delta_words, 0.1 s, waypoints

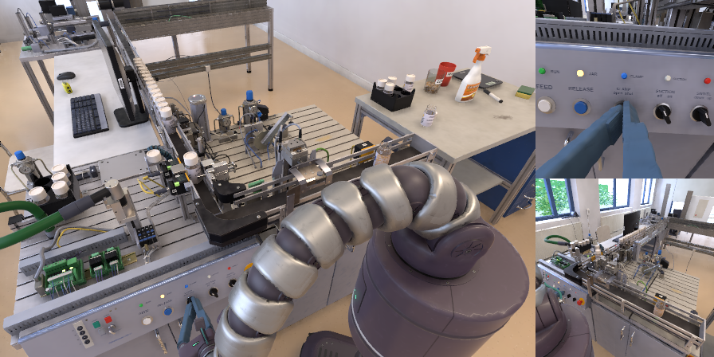R -225 899 487, -43 31 85, 84 -21 50, 0. Camera 1604, 0 64 76, 100 1 0

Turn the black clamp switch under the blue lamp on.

R left 2 down 1 near 1 tipnear 8 cw 6 tipleft 16 open 1
